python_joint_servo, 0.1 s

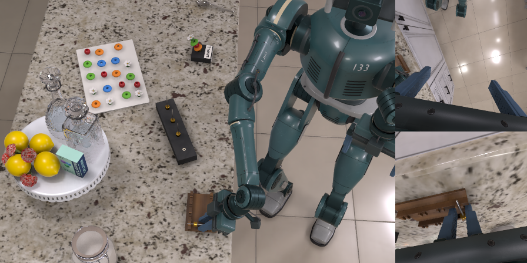R joints 96 -6 -123 38 -94 83 -75, 654 -113 21, 28 -50 -82, 87 50 0, 17. L joints 135 35 -98 77 -57 115 -133, 434 207 353, 0 0 -100, 0 100 0, 110. Torso joints 376. Base. Camera 1266 259 1526, -48 -31 -83, -55 84 0
right.servo_j([1.674, -0.112, -2.144, 0.659, -1.635, 1.446, -1.303])
right.gripper.move(0.017)
left.servo_j([2.357, 0.608, -1.709, 1.339, -0.990, 2.013, -2.322])
left.gripper.move(0.110)
torso.move(0.376)
base.move(0.000, 0.000, 0.000)

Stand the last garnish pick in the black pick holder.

right.servo_j([1.672, -0.112, -2.146, 0.657, -1.636, 1.444, -1.302])
right.gripper.move(0.001)
